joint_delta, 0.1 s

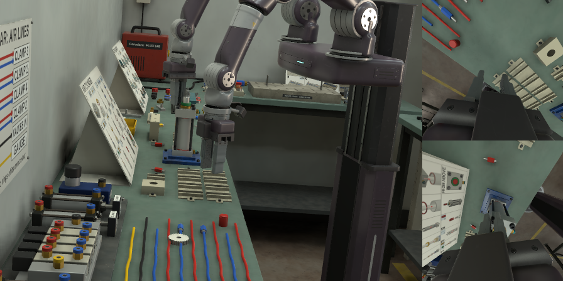R joints -5 37 35 84 1 24 76, 461 -154 185, 0 0 -100, -95 -31 0, 11. L joints 20 56 29 70 0 25 -1, 473 339 111, 0 0 -100, 34 -94 0, 39. Torso joints 925. Base. Camera 931 1868 543, -27 -93 -22, -96 26 9

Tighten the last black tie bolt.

R498492505510485495783489 L500499501501500499500500 B500500500
